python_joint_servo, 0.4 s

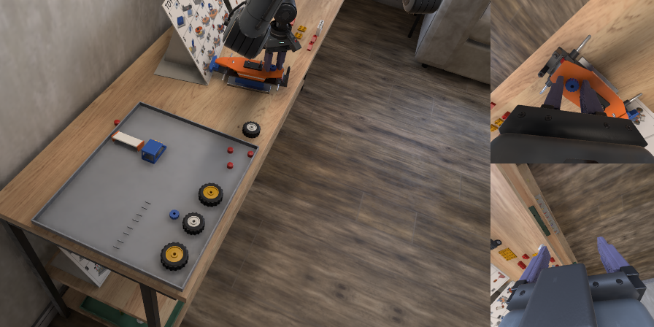R joints 2 8 34 100 18 -107 18, 359 -524 984, 0 0 -100, -94 -34 0, 94. L joints 13 13 -51 87 -75 -71 108, 290 39 846, 0 0 -100, 26 96 0, 34. Torso joints 614. Base. Camera -526 853 1679, 47 -44 -76, -58 -81 11
right.servo_j([0.039, 0.134, 0.595, 1.737, 0.320, -1.859, 0.312])
right.gripper.move(0.094)
left.servo_j([0.229, 0.233, -0.882, 1.511, -1.306, -1.230, 1.885])
left.gripper.move(0.034)
torso.move(0.614)
base.move(0.000, 0.000, 0.000)

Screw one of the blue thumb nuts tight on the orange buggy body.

left.servo_j([0.253, 0.242, -0.914, 1.509, -1.312, -1.208, 1.820])
left.gripper.move(0.018)
